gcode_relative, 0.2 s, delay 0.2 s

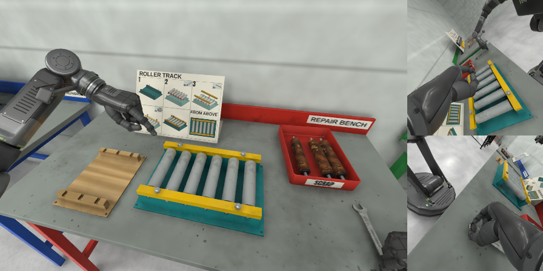R 349 -403 13, 0 0 -100, -1 100 0, 10, tips 15 29 124, 15 64 125, 7 45 64, -10 42 57, -22 41 52. L 474 288 255, 0 -26 -97, 0 97 -26, 0, tips 32 -78 95, 28 -109 121, 5 -40 64, -10 -38 59, -22 -37 55. Base. Camera 103 17 574, 76 16 -62, 20 -98 -1

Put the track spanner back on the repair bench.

T1 G91 G1 X0.3 Y-0.7 Z-1.4 A0.0 B0.0 C0.0 S0.0
T1 M100 (little) 0.7 -1.0 1.0
